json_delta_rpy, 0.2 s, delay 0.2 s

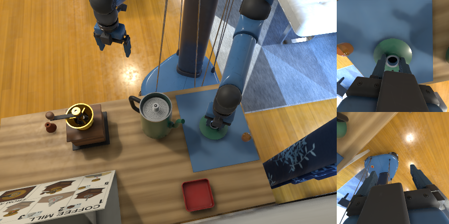R 358 -243 968, 0 0 -100, 0 -100 0, 94. L 491 195 838, 0 0 -100, -5 -100 0, 39. Base. Camera 897 102 1739, -41 -9 -91, -28 96 2

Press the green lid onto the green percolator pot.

{"left": {"position": {"x": -0.1, "y": 0.8, "z": 13.6}, "grip": 0.31}}
